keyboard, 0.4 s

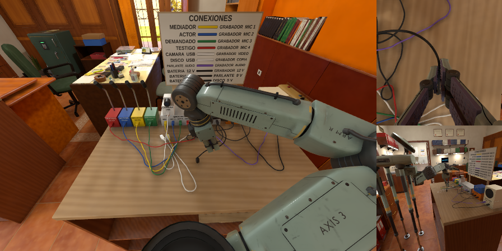R 91 391 329, 36 93 7, 11 3 -99, 3. Base. Head 0 41. Camera 504, 0 66 75, 100 0 0

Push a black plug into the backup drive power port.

> d21 f22 s13 e9 j6 x3
